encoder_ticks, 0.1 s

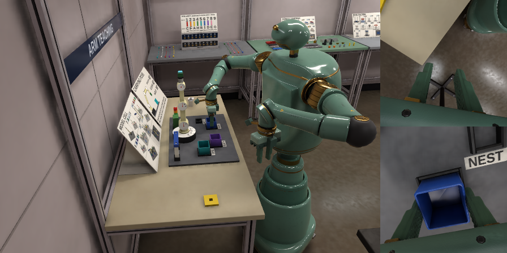R joints 67 70 -86 124 -138 91 41, 352 -310 897, 1 0 -100, -20 -98 0, 57. L joints 113 75 -107 135 127 -106 15, 332 305 1050, -1 0 -100, -98 -21 1, 33. Torso joints 366. Base. Camera 813 1120 1727, -19 -85 -50, -97 25 -5
2807,2848,1069,3457,473,3078,2510,57,3336,2902,835,3581,3495,845,2214,33,366,0,0,2048

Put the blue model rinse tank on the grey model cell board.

2804,2848,1068,3456,474,3074,2510,48,3336,2901,835,3580,3496,845,2215,33,366,0,0,2048
